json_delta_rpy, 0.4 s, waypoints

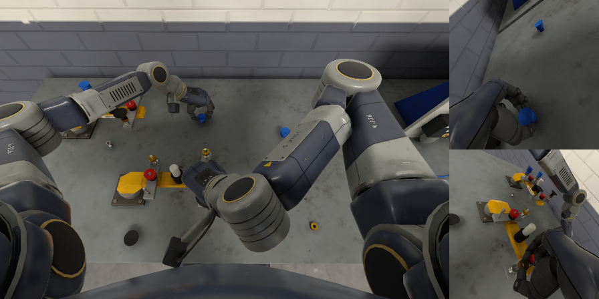R 230 54 156, 0 1 -100, 77 64 1, 7, tips 18 30 108, 18 59 109, 6 46 63, -10 42 56, -22 42 51. L 565 86 29, 0 0 -100, -34 94 0, 24, tips 15 -26 124, 24 -64 125, 6 -65 125, -10 -40 65, -22 -39 59. Base. Head 0 60. Camera 100 1 595, 50 0 -87, 0 -100 0

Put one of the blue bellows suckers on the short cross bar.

{"right": {"position": {"x": -0.1, "y": -0.2, "z": 0.7}, "rotation": {"roll": -0.7, "pitch": 0.2, "yaw": 0.5}, "grip": 0.00, "thumb": {"thumb_x": -0.2, "thumb_y": 8.0, "thumb_z": -4.7}, "index": {"index_x": 2.4, "index_y": -12.6, "index_z": -6.9}, "middle": {"middle_x": 0.0, "middle_y": -0.8, "middle_z": 0.6}, "ring": {"ring_x": -0.2, "ring_y": 0.3, "ring_z": -0.2}, "little": {"little_x": 0.4, "little_y": 0.0, "little_z": -0.1}}, "left": {"position": {"x": 0.1, "y": -1.2, "z": 15.8}, "rotation": {"roll": -0.5, "pitch": -0.1, "yaw": 0.0}, "grip": 0.09, "thumb": {"thumb_x": 1.9, "thumb_y": -17.3, "thumb_z": -4.5}, "index": {"index_x": -0.7, "index_y": 9.2, "index_z": -2.1}, "middle": {"middle_x": 0.0, "middle_y": 6.3, "middle_z": -2.3}, "ring": {"ring_x": 0.0, "ring_y": 0.0, "ring_z": -4.2}, "little": {"little_x": 1.0, "little_y": -1.0, "little_z": -3.0}}}
